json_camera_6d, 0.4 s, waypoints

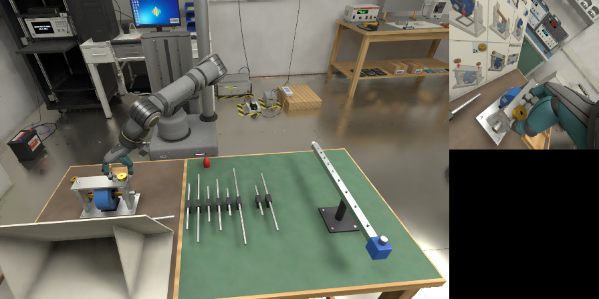R -305 79 747, 3 80 60, -98 13 -13, 31, tips 14 18 104, 19 61 105, 4 62 105. Base. Camera 637, -2 -80 -60
{"arm": {"position": [-0.305, 0.079, 0.747], "rotation": [0.181, 0.583, -0.792, -0.983, 0.131, -0.128], "gripper": 0.031, "thumb": [0.014, 0.018, 0.104], "index": [0.019, 0.061, 0.105], "middle": [0.004, 0.062, 0.105]}, "base": [0.000, 0.000, 0.000]}

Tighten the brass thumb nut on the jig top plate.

{"arm": {"position": [-0.303, 0.075, 0.746], "rotation": [0.907, 0.230, -0.353, -0.421, 0.548, -0.723], "gripper": 0.036, "thumb": [0.014, 0.015, 0.104], "index": [0.018, 0.064, 0.105], "middle": [0.004, 0.062, 0.105]}, "base": [0.000, 0.000, 0.000]}
